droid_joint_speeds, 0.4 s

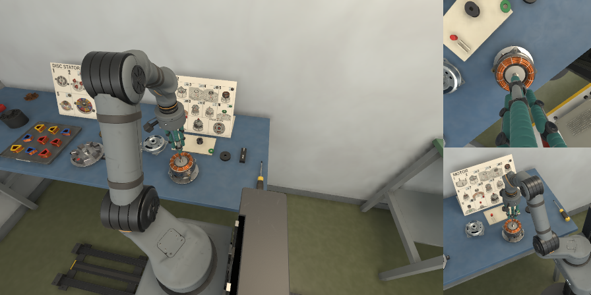R joints 26 60 23 109 -15 56 -11, 228 -410 190, 0 -1 -100, -100 -1 0, 29. Torso joints 855. Base. Camera -47 92 815, 12 -64 -76, -98 -18 0

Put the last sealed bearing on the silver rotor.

[-0.22, 0.24, 0.23, 0.01, 0.08, -0.28, 0.07, 0.88, 0.002, 0.000, 0.000, 0.000]
